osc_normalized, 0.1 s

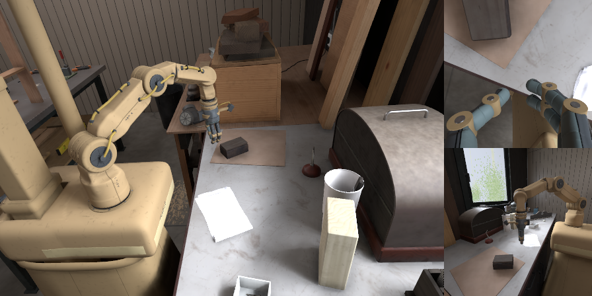R 315 320 126, 0 0 -100, 47 -88 0, 17, tips 0 -16 122, 10 15 123, -10 15 123. Camera 436 -550 644, -9 84 -54, 99 5 -9

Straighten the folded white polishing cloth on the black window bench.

done
